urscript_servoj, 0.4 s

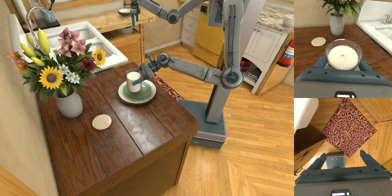R joints 48 0 68 0 -116 0, 725 -239 1084, 0 0 -100, 0 -100 0, 110. L joints -14 45 115 -6 -51 -122, 536 512 1038, 80 37 -47, 41 -91 0, 85. Torso joints 916. Camera 277 1290 1646, 16 -71 -68, -98 -22 -1
servoj([0.8381, 0.0010, 1.1814, -0.0002, -2.0175, -0.0012]) # right
rq_move(0) # right
servoj([-0.2474, 0.7792, 2.0059, -0.1043, -0.8954, -2.1232]) # left
rq_move(57) # left
set_torso([0.916])

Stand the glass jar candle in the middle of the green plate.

servoj([0.8373, 0.0011, 1.1827, 0.0001, -2.0173, -0.0012]) # right
servoj([-0.2779, 0.6964, 1.9921, -0.1544, -0.8291, -2.1713]) # left
rq_move(79) # left
